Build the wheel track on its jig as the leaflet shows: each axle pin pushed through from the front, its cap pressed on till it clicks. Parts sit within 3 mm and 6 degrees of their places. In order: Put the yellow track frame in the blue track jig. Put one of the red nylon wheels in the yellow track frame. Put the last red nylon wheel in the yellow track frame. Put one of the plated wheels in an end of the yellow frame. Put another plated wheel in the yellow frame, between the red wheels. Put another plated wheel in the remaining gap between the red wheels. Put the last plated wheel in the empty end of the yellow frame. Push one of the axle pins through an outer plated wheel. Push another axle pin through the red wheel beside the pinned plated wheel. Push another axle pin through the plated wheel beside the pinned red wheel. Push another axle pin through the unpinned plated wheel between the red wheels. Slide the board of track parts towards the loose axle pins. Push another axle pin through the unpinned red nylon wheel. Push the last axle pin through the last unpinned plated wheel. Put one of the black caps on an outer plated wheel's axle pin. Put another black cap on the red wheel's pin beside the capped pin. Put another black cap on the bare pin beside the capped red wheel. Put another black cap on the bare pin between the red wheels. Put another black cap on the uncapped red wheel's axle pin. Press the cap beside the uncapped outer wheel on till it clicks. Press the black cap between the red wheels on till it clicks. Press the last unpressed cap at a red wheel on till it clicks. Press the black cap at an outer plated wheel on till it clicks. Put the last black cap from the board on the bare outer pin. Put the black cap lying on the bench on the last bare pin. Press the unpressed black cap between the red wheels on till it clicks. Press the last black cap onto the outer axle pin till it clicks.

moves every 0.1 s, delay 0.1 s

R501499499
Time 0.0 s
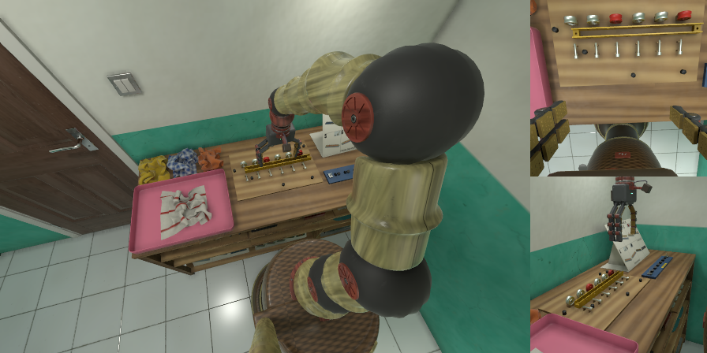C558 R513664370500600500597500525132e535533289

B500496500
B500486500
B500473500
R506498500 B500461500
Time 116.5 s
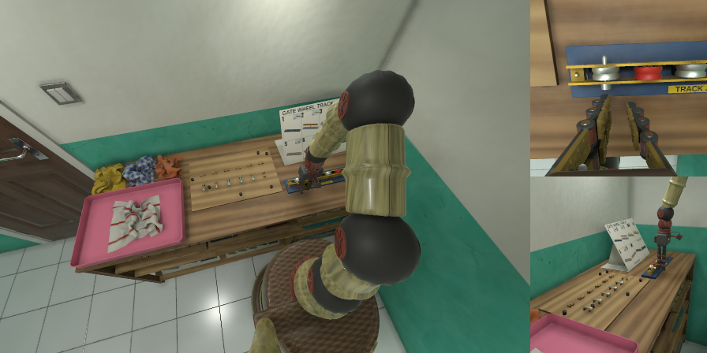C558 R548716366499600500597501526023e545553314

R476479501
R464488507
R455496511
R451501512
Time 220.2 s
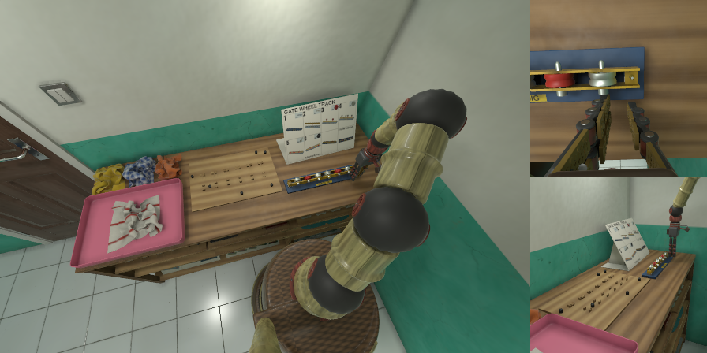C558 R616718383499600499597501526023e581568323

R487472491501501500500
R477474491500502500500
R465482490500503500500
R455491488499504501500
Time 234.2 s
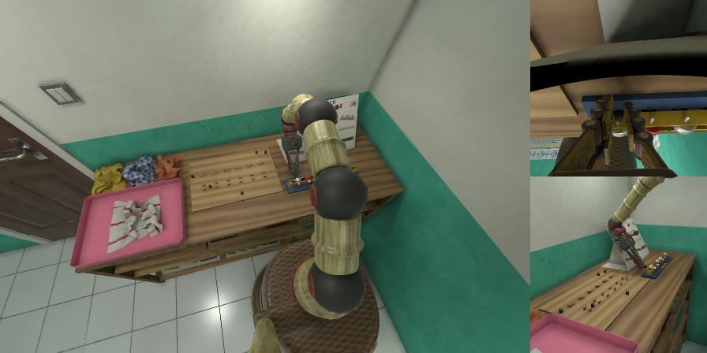C558 R539720392514580441597501525014e535596352

hold
hold
hold
R499498499
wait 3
R500499498
R500499496
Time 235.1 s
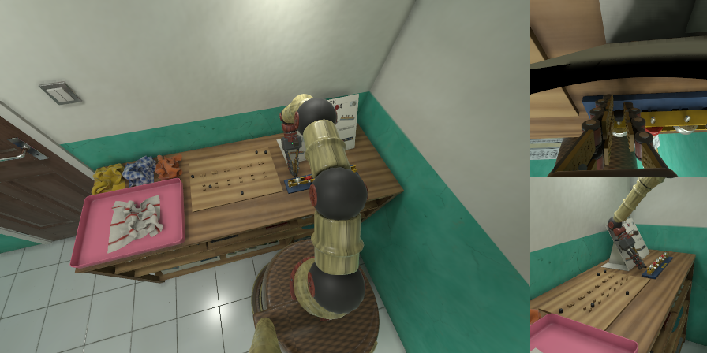C558 R538720392514580441597501525014e535596352

R500499495
R500498496
R501498496
R501498496
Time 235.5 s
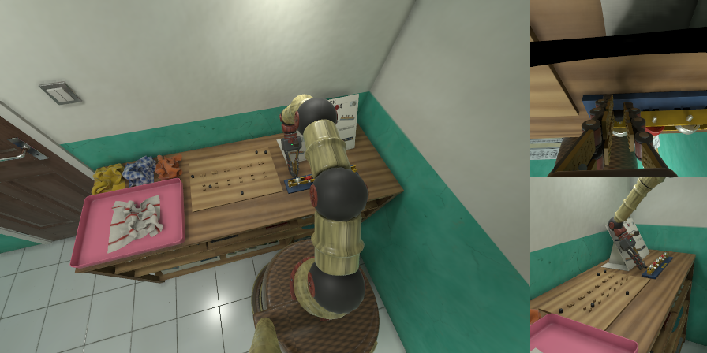C558 R538720391514580441597501525014e535595352

R501498496
R501498497
R501498497
R501499497
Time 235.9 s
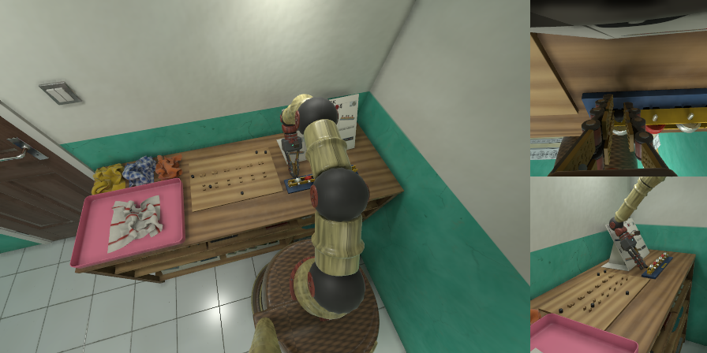C558 R539720390514580441597501525014e535594351

R501499496
hold
R501498497
R501498497
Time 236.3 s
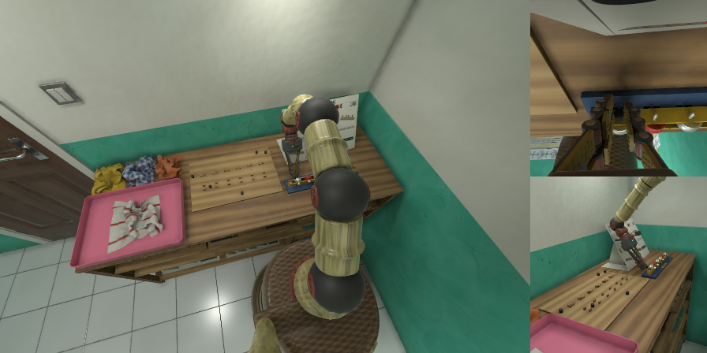C558 R539720389514580441597501525014e535594351

hold
hold
hold
R500498498
hold
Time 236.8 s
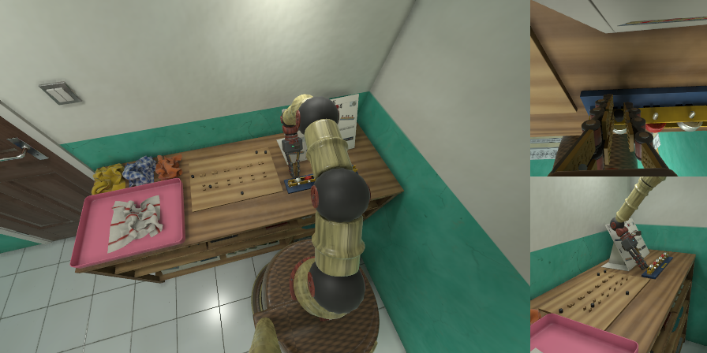C558 R539720388514580441597501525014e535593351

R500498498
R501499498
R501499497
hold
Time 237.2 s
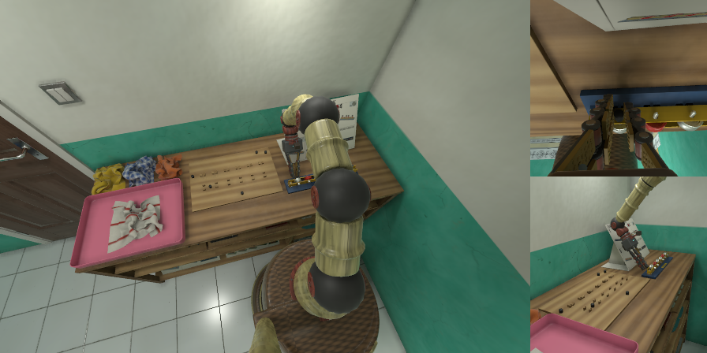C558 R539720387514580441597501525014e535593351

R500498498
hold
hold
hold
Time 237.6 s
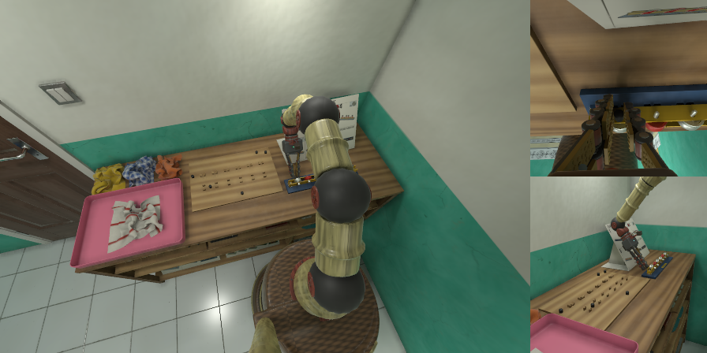C558 R539720387514580441597501525014e535593350

R500498499500500500515
R500498499500500500509
hold
hold
hold
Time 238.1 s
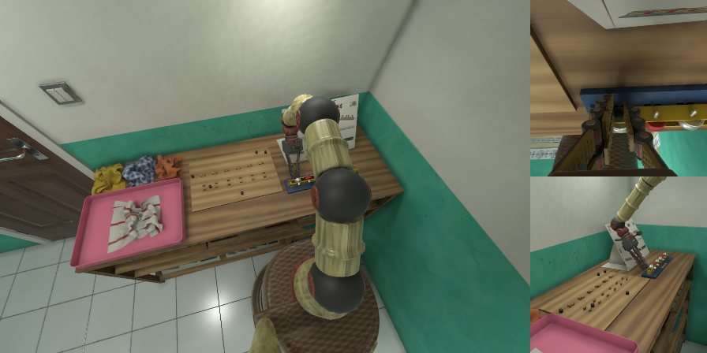C558 R539720387514580441597501525016e535593350

hold
hold
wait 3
R500496501
R499492502
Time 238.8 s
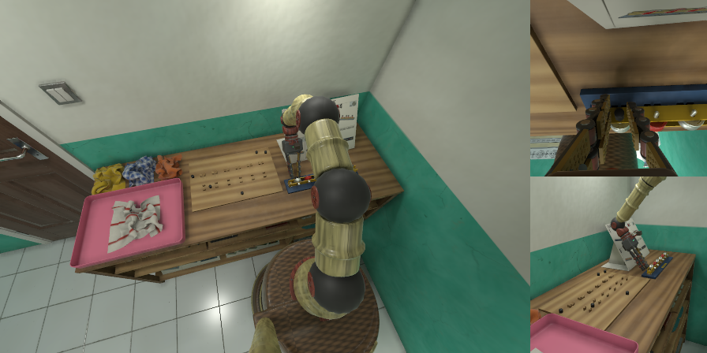C558 R539719387514580441597501525023e535593351

R499485503
R498479503501500500500
R496472501503500501500
R493470499505500502500
